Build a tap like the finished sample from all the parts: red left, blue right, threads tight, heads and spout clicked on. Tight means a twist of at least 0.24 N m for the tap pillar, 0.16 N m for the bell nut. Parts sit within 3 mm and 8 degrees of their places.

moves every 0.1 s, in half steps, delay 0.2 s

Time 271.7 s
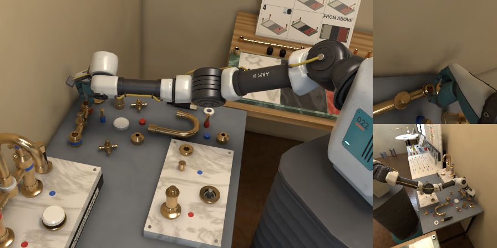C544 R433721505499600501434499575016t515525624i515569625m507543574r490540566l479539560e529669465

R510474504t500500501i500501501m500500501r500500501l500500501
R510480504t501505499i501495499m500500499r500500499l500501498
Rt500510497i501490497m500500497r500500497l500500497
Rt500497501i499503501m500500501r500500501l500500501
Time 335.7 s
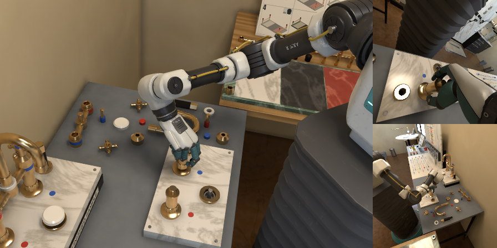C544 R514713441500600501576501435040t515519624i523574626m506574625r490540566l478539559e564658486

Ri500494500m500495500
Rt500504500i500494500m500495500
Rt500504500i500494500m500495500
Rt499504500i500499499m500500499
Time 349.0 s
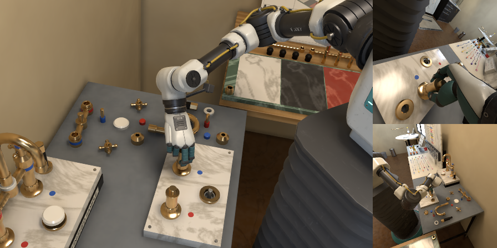C544 R514713441500600501522501403022t515528624i523565625m506564625r490542556l478541551e567638505

R502500500500552500500
R502500500500550500500
R502498498500550500500
R504498498500550500500
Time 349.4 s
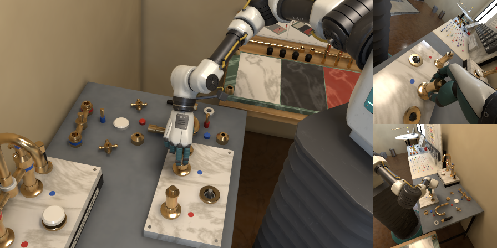C544 R514713441501600501485501401022t515528624i523565625m506564625r490543555l478542551e567625511

R504498498500550502500
R502498498500550502500
R502498498500550500500
R502496498502552500500
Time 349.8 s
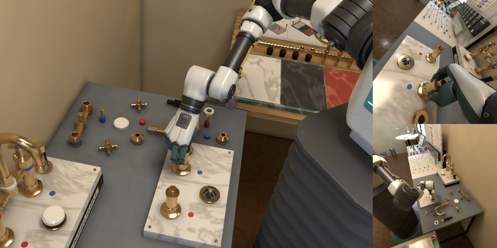C544 R514713441501600500457500410022t515528624i523565625m506565625r490543555l478542551e572625512

R502496498502554500500
R500496496500562500500
R500496496500572500500
R500496496502582500500
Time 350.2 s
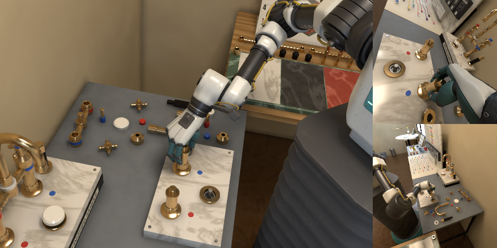C544 R514713441501600500429501429022t515528624i523566625m506565625r490543555l478542551e585637510

R500498498502588500500
R500498496502590500500
R500498496502590500500
R500496496502588500500
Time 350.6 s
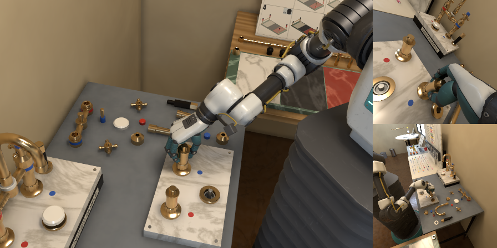C544 R514713441501600500402501479022t516528624i523566625m506564625r490543555l478542551e603660493

R500496498502590500500
R498496498502590500500
R498496496502590500500
R500498496502590500500
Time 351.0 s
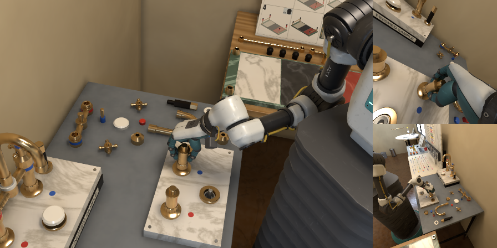C544 R514713441500600499405501532022t516528624i523566625m506564625r490543555l478542551e610676464

R500498498500588500500
R500498498500576500500
R498496498502558498500
R498496498502536498500
